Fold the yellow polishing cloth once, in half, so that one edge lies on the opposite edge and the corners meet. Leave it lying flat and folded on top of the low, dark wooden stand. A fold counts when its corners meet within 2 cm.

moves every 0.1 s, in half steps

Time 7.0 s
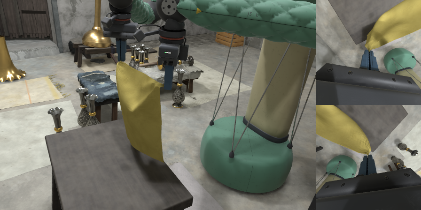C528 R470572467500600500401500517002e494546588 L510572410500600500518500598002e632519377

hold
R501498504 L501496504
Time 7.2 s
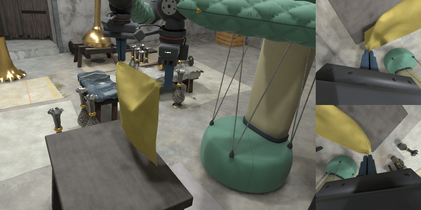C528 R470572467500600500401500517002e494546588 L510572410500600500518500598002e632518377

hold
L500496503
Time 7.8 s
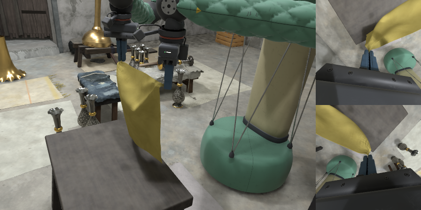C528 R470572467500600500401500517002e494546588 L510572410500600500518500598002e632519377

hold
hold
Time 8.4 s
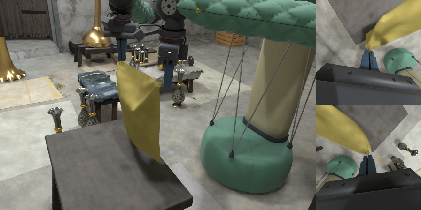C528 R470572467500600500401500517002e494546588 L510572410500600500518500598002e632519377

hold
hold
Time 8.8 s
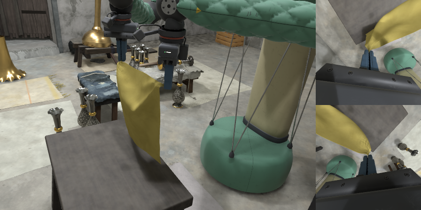C528 R470572467500600500401500517002e494546588 L510572410500600500518500598002e632519377

hold
hold
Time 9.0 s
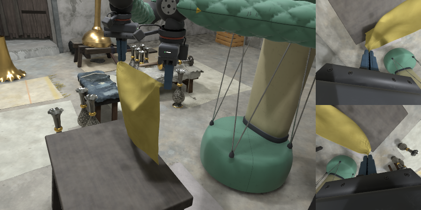C528 R470572467500600500401500517002e494546588 L510572410500600500518500598002e632519377

hold
hold
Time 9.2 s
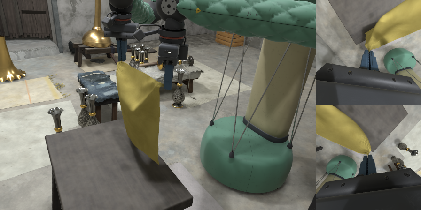C528 R470572467500600500401500517002e494546588 L510572410500600500518500598002e632519377

hold
hold
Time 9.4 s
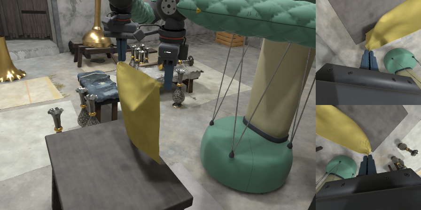C528 R470572467500600500401500517002e494546588 L510572410500600500518500598002e632519377

hold
hold
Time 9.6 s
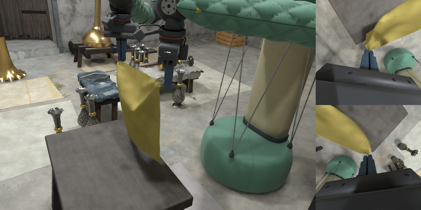C528 R470572467500600500401500517002e494546588 L510572410500600500518500598002e632519377

hold
hold
hold
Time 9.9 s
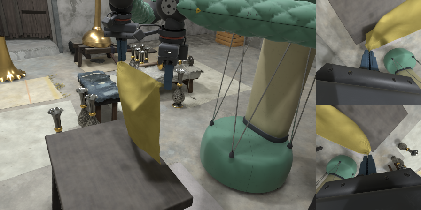C528 R470572467500600500401500517002e494546588 L510572410500600500518500598002e632519377

hold
hold
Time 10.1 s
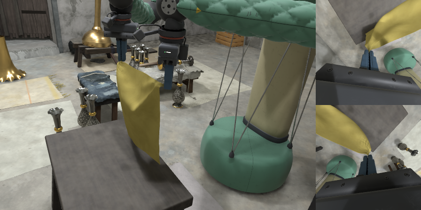C528 R470572467500600500401500517002e494546588 L510572410500600500518500598002e632519377

hold
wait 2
R482522492 L484522490
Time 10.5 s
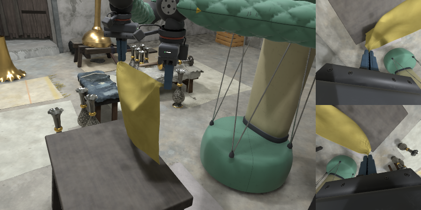C528 R470572467500600500401500517002e494546588 L510572410500600500518500598002e632519377

R463548479500502500500 L468548478500498500500
R451564471 L454566471
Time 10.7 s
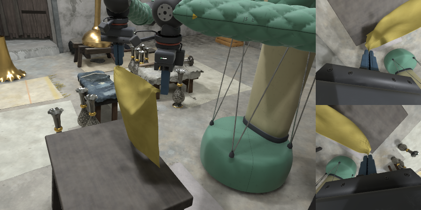C528 R466577465500600500402500518002e495546586 L506577408500600500518500598002e629521379

R447568466 L447570466
R445572463 L445572463
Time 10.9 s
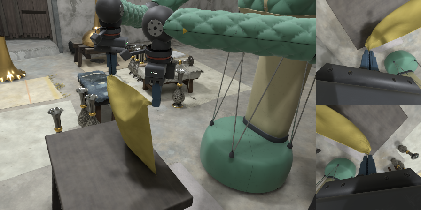C528 R461585461501600501402501518002e495546581 L500585404501600501517499598002e625523381

R442574460 L442574460
R436578460 L437576457
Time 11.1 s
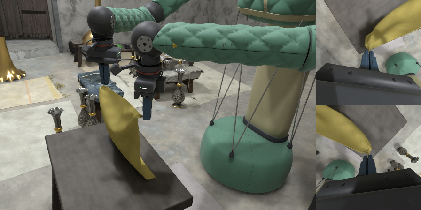C528 R454594456501600500402501518002e496546576 L494594399501600501517499598002e620526384

R436576460 L436574460
R438574458 L438572461
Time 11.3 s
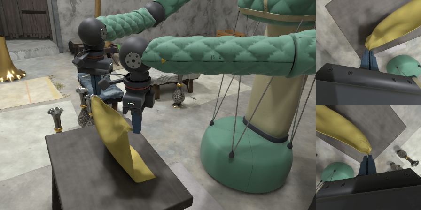C528 R448602452501600500402501518002e498544568 L488602395501600501517499598002e613529388

R443568462 L442568463e420516548
R449560465 L447560463
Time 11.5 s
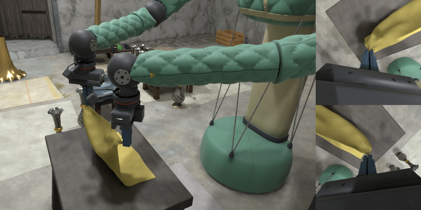C528 R441610447501600500402501518002e499542560 L481610390501600501517499598002e606530393

R457550471 L455548470
R474528485 L473528484
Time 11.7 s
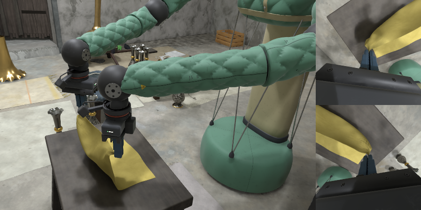C528 R436616444501600500402501518002e501539551 L476617387500600501517499598002e600531396

R493506498
R500494503
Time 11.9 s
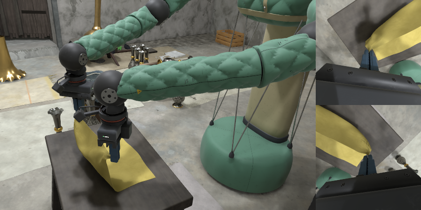C528 R435618443500600500402500518002e502538550 L475618386500600500517500598002e598532397

hold
hold
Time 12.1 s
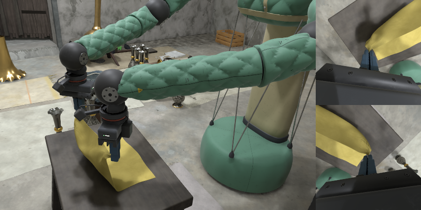C528 R435618443500600500402500518002e502538550 L475617386500600500517500598002e599532397

hold
hold
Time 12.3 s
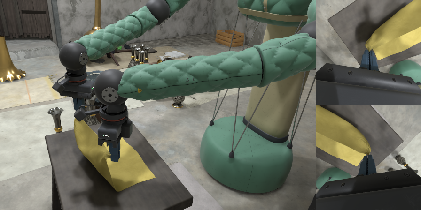C528 R435618443500600500402500518002e502538549 L475618386500600500517500598002e598532397

L501496502
R504496505
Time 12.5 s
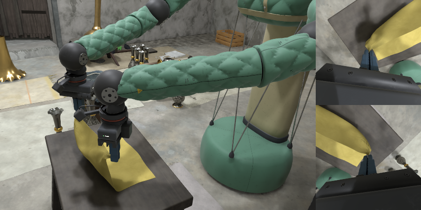C528 R435618443500600500402500518002e502538549 L475618386500600500517500598002e598532397

R521500519500504500500 L512504511500504500500
R544508539500510500500 L522518523500510500500
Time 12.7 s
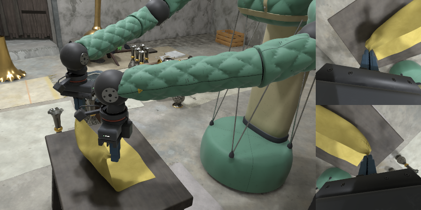C528 R437618444500600500402500519002e502540552 L476618387500600500518500598002e599532397

R561520550498510501500e507548563 L537532534500510500500
R567530550499506498500 L551542541500508500500
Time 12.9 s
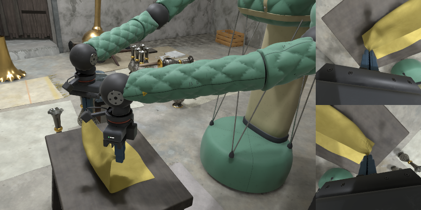C528 R443620449499600500403499523002e502546562 L479622390500600500522500597002e603534397

R566540543 L560552539
R562550539 L560558536
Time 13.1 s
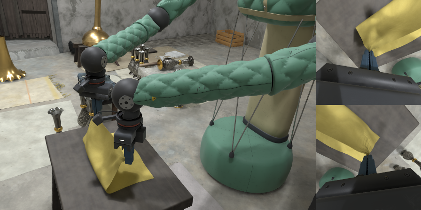C528 R450624454500600499403500524002e503551569 L486627394500600500524500597002e608537396

R558556534500500500500 L556558534
R550556534 L553554531
